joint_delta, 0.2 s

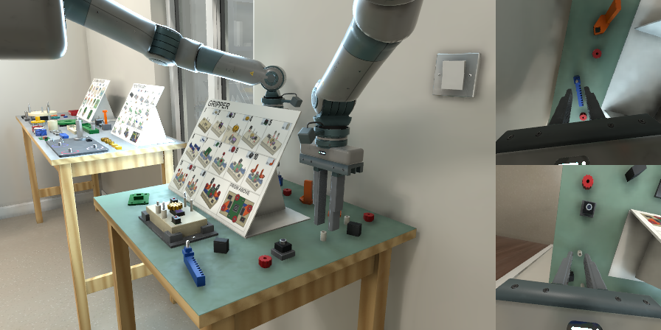R joints 79 41 -118 97 -105 57 -120, 563 -270 44, -1 0 -100, -4 100 0, 28. L joints 68 16 -88 60 -107 76 -21, 712 108 68, 0 -1 -100, -92 -39 0, 30. Torso joints 914. Base. Camera -1 -801 367, 55 80 -25, 83 -56 0

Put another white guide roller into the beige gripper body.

R490495497500483494514500 B500500500
